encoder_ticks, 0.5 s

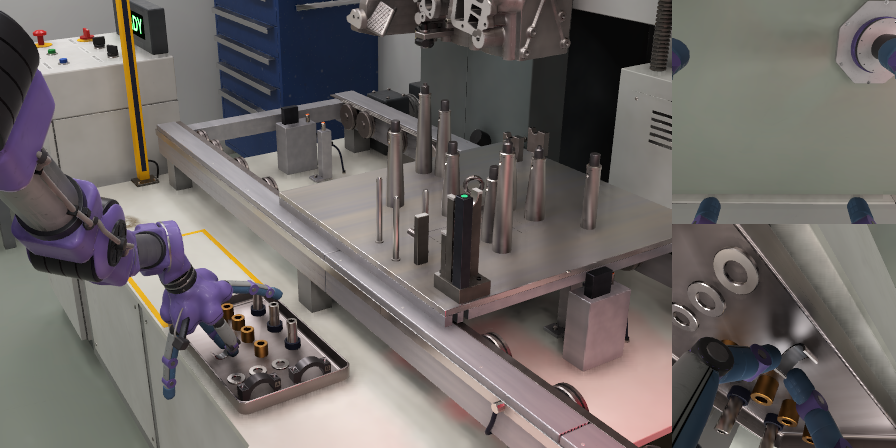R joints 39 -12 27 -18 -58 -14, 736 -160 27, 37 -23 -90, 58 81 3, 11, tips 0 -17 178, 135 0 166, 0 14 179, -135 0 166. L joints -1 137 118 -70 81 -93, 444 406 599, 0 0 -100, 0 -100 0, 195, tips 0 110 179, 110 0 179, 0 -110 179, -110 0 179. Camera -547 -744 888, 88 25 -41, 26 -96 -2
2489,1906,2355,1838,1383,1894,11,0,-17,178,135,0,166,0,14,179,-135,0,166,2032,3609,3387,1251,2974,985,195,0,110,179,110,0,179,0,-110,179,-110,0,179

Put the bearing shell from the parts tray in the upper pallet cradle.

2451,1900,2452,1872,1323,1872,0,0,-11,175,119,0,175,0,5,174,-119,0,175,2032,3609,3387,1251,2974,985,195,0,110,179,110,0,179,0,-110,179,-110,0,179
